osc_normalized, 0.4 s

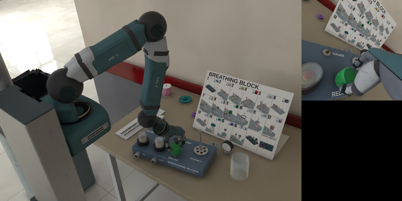R 397 -154 98, 0 0 -100, 89 -45 0, 28, tips 16 15 125, 14 73 126, 6 44 69. Base. Camera -354 -816 996, 58 61 -54, 66 -74 -12

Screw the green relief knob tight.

[0.000, 0.000, 0.000, 0.000, 0.000, 0.000, 0.42, -0.134, 0.034, 0.000, 0.127, -0.032, 0.001, 0.000, 0.000, 0.000, 0.000, 0.000, 0.000]
